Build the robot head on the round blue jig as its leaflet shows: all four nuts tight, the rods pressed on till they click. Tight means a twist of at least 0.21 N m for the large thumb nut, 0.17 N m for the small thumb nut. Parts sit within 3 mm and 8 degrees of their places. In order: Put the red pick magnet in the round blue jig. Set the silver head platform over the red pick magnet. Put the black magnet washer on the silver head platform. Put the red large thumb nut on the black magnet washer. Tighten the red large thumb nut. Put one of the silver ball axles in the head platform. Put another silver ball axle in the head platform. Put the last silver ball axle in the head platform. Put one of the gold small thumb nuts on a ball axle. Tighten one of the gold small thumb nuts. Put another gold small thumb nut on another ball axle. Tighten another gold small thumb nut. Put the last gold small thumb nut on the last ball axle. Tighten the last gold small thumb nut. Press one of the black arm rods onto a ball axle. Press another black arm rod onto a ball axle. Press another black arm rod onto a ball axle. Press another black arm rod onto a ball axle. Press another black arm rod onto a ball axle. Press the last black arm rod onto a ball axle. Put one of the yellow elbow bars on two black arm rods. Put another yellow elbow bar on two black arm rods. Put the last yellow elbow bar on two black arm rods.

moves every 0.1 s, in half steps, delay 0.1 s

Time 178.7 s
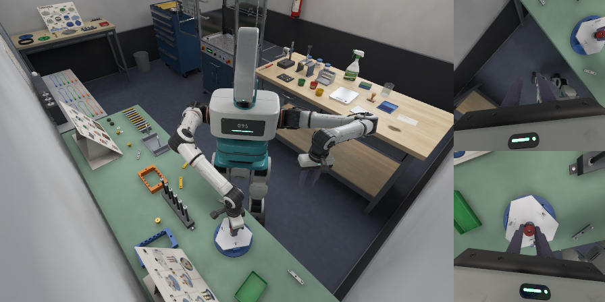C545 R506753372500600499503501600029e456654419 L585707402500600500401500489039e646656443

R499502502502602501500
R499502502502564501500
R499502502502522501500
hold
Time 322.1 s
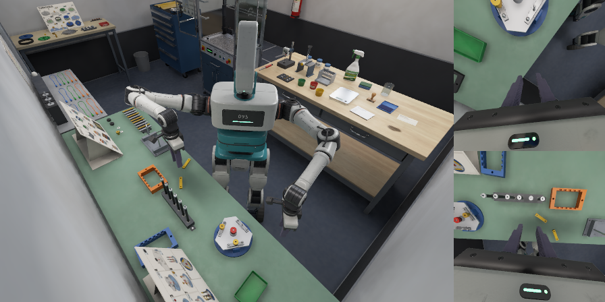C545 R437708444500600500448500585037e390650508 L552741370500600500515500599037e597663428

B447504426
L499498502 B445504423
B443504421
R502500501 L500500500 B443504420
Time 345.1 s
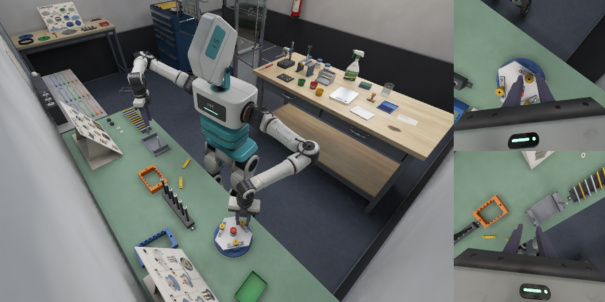C545 R388708512500600500503500600037e380650586 L517752381500600500600500507034e582672416

L500500500500392500500
L500500500500392500500e497494500
L500500500500392500500
L498498499500392500500
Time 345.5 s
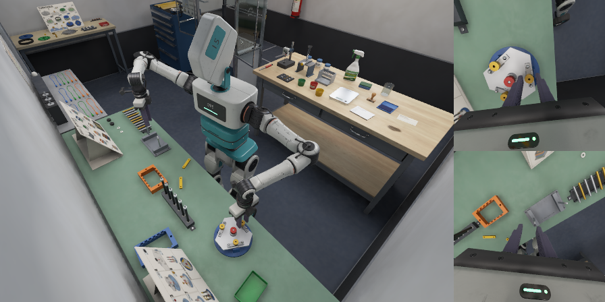C545 R388708512500600500503500600037e380651586 L517752380500600500563500578034e582671416

L502500501502392501500
L502502501500398500466
L500500500500436500500
L498500499500484500500
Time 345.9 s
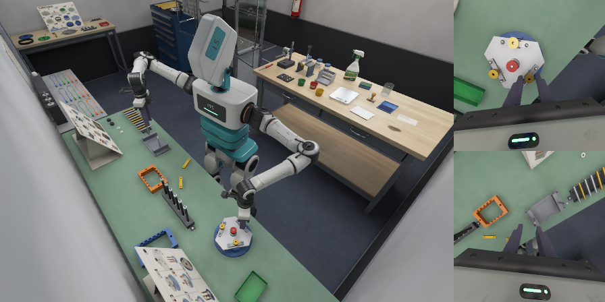C545 R388708512500600500503500600037e380651586 L517752381500600500493500600034e582672416

L500500500500542500500e502494501
L500500500500586500500
L500500500500604500500
L500500500500608500500
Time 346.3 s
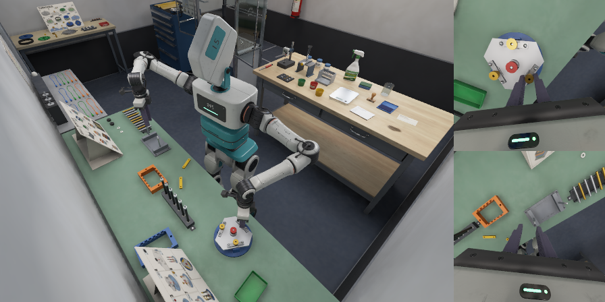C545 R388708512500600500503500600037e380650586 L517752381500600500541500591024e582672416

L500500500500610500500
L500500500500610500500e502498501
L500500500500608500500
L500500500500608500500
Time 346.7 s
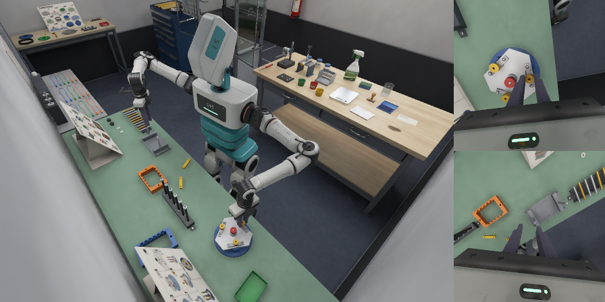C545 R388708512500600500503500600037e380650586 L517752381500600500591500541024e582672416

L500500500500610500500
L500500500500610500500e502498501
L500500500498608499500
L500500500498608499500
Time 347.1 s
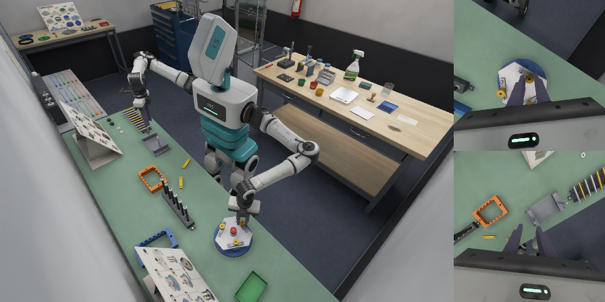C545 R388708512500600500503500600037e380650586 L517752381500600500592500461024e582672416

L500500500500608500500
L500500500500608500500e497492500
L500500500498610499500
L500500500498610499500
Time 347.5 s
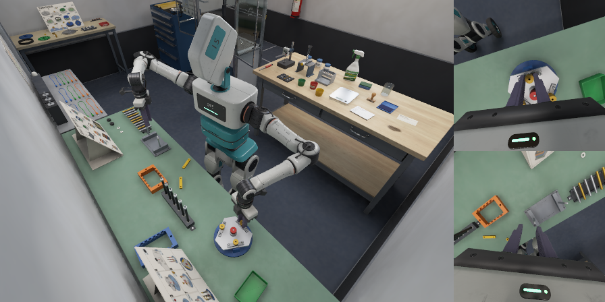C545 R388708512500600500503500600037e380651586 L517752381500600500535500406024e582671416

L500502500500608500500
L500502500500608500500
L500502500498608499500
L500502500500608500500
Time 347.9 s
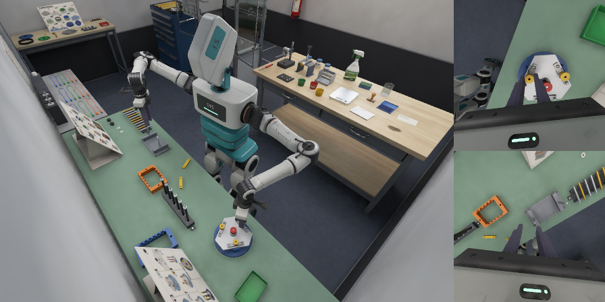C545 R388708512500600500503500600037e380650586 L517752381500600500446500416024e582672416

L500502500500610500500e502498501
L500502500500610500500
L500502500500608500500
L500502500500608500500
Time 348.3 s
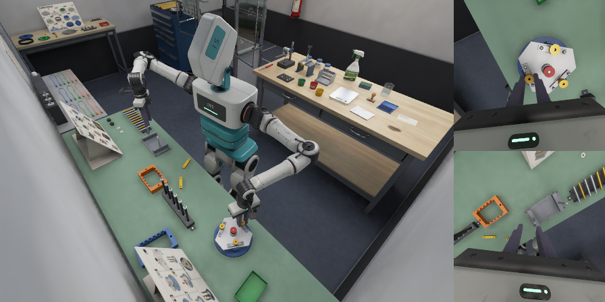C545 R388708512500600500503500600037e380650586 L517752381500600500404500473024e582672416

L500502500500608500500e502498501
L500502500498610499500
L500502500498610499500
L500502500500602500500
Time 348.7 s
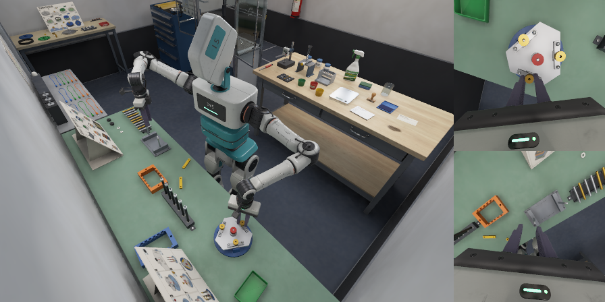C545 R388708512500600500503500600037e380650586 L517753381500600500420500561024e582672416

L500502500500562500500
L500502500500522500500
hold
hold
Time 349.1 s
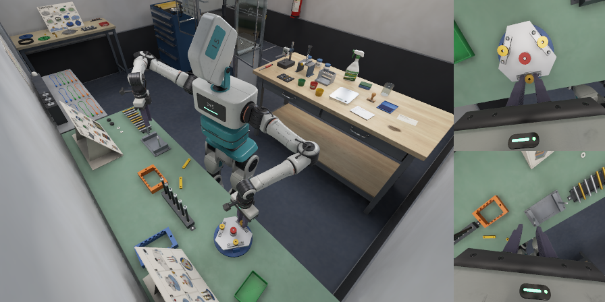C545 R388708512500600500503500600037e380650586 L517753381500600500441500580024e582673416

L500502500500498500515
L500502500500490500510
L500502500500452500500e496494499
L500500500500412500500
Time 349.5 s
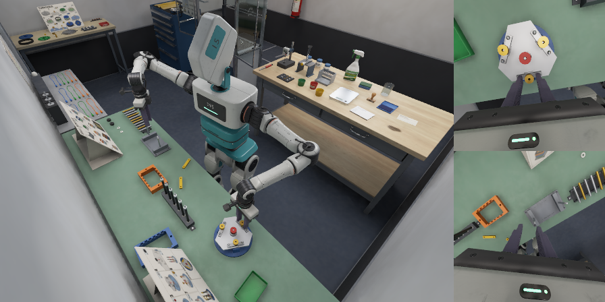C545 R388708512500600500503500600037e380650586 L517753381500600500429500570039e582672416

L498498499500394500500
L500500500500392500500
L500500500500392500500
L502500501500392500500e502498501
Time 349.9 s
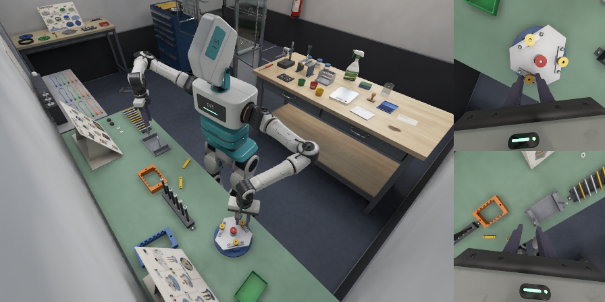C545 R388708512500600500503500600037e380651586 L517753381500600500400500497034e582672416

L501500498500392500500
L498498499499392502500
L500500500499392502500
L500500500502392501500e497494500
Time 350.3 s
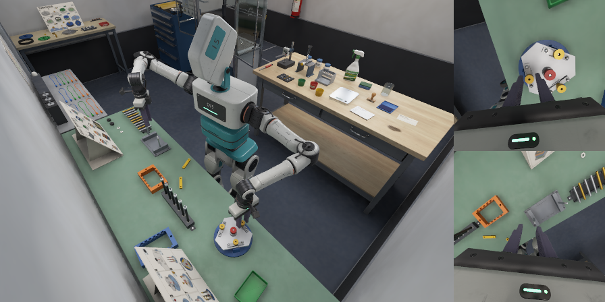C545 R388708512500600500503500600037e380650586 L517753381500600499434500425034e582672416

L500500500502392501500
L498498499500390500500
L502500501500390500500
L502502501500392500500
